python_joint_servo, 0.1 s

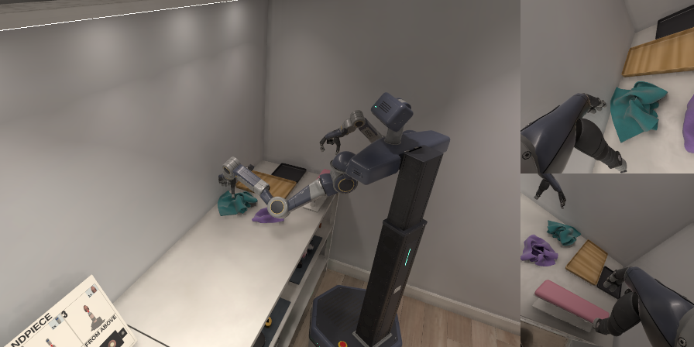R joints 28 76 -51 115 60 -106 41, 437 -66 324, 1 0 -100, 90 43 1, 61, tips 15 9 125, 24 84 125, 6 85 125, -10 40 66, -21 39 60. L joints 57 64 -44 57 62 -77 -35, 590 471 170, -1 0 -100, -96 29 0, 96, tips 15 12 123, 21 -106 124, 4 -106 125, -13 -107 122, -28 -104 102. Torso joints 601. Base. Camera -753 1221 1179, 71 -49 -51, -56 -83 2
right.servo_j([0.481, 1.319, -0.892, 2.005, 1.042, -1.849, 0.721])
right.gripper.move(0.061)
right.move_thumb(0.015, 0.009, 0.125)
right.move_index(0.024, 0.084, 0.125)
right.move_middle(0.006, 0.085, 0.125)
right.move_ring(-0.010, 0.040, 0.066)
right.move_little(-0.021, 0.039, 0.060)
left.servo_j([0.987, 1.114, -0.767, 0.987, 1.084, -1.344, -0.616])
left.gripper.move(0.096)
left.move_thumb(0.015, 0.012, 0.123)
left.move_index(0.021, -0.106, 0.124)
left.move_middle(0.004, -0.106, 0.125)
left.move_ring(-0.013, -0.107, 0.122)
left.move_little(-0.028, -0.104, 0.102)
torso.move(0.601)
base.move(0.000, 0.000, 0.000)

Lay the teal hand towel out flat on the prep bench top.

right.servo_j([0.531, 1.393, -0.892, 1.978, 1.129, -1.828, 0.725])
right.move_index(0.024, 0.085, 0.125)
left.servo_j([0.945, 1.167, -0.751, 0.857, 1.079, -1.289, -0.629])
